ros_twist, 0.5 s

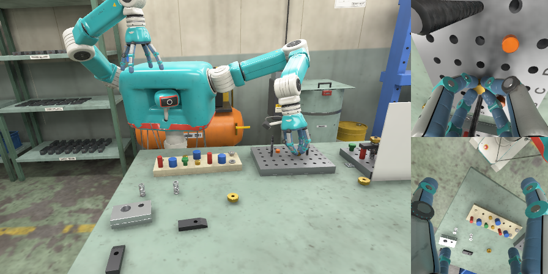R 352 40 322, 0 0 -100, 0 100 0, 126, tips 0 -73 123, 72 0 123, 0 72 123, -72 0 123. L 361 573 42, 17 21 -96, -51 -82 -27, 11, tips 0 11 123, 12 0 123, 0 -13 122, -14 0 123. Base. Camera 1156 452 395, -91 -22 -36, -22 97 -4

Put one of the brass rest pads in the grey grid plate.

right_twist: {linear: {x: 0.000, y: 0.000, z: 0.000}, angular: {x: 0.00, y: 0.00, z: 0.00}}
right_gripper: {position: 0.126}
right_thumb: {thumb_x: 0.000, thumb_y: 0.000, thumb_z: 0.000}
right_index: {index_x: 0.000, index_y: 0.000, index_z: 0.000}
right_middle: {middle_x: 0.000, middle_y: 0.000, middle_z: 0.000}
right_ring: {ring_x: 0.000, ring_y: 0.000, ring_z: 0.000}
left_twist: {linear: {x: 0.000, y: 0.000, z: 0.000}, angular: {x: 0.00, y: 0.00, z: 0.00}}
left_gripper: {position: 0.021}
left_thumb: {thumb_x: 0.002, thumb_y: 0.030, thumb_z: 0.009}
left_index: {index_x: 0.038, index_y: 0.004, index_z: 0.015}
left_middle: {middle_x: 0.008, middle_y: -0.044, middle_z: 0.018}
left_ring: {ring_x: -0.049, ring_y: 0.004, ring_z: 0.024}
cmd_vel: {linear: {x: 0.000, y: 0.000}, angular: {z: 0.000}}
